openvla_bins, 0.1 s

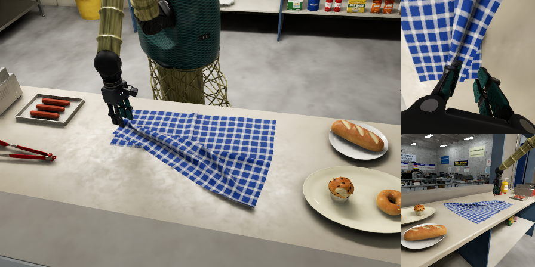R -290 -58 1357, 7 75 66, -52 59 -62, 36. Camera 940, -6 -75 -66

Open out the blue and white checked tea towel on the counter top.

119 130 141 127 130 129 82
